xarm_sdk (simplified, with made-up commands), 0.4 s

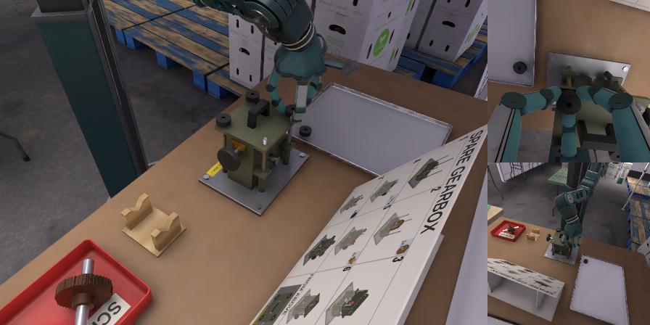R 333 -360 163, 0 0 -100, -93 -37 0, 24, tips 0 -20 152, 17 10 152, -18 11 152. Base. Camera 120 -893 571, 14 69 -70, 98 -19 1
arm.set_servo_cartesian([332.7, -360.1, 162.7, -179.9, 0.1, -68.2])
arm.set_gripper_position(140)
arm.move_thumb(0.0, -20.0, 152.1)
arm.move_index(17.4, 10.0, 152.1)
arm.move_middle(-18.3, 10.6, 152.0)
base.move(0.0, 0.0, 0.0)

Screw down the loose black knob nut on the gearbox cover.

arm.set_servo_cartesian([332.8, -359.5, 163.6, -180.1, 0.0, -99.1])
arm.set_gripper_position(53)
arm.move_thumb(0.0, 4.0, 139.1)
arm.move_index(-10.6, -7.0, 132.1)
arm.move_middle(9.7, -5.4, 133.0)
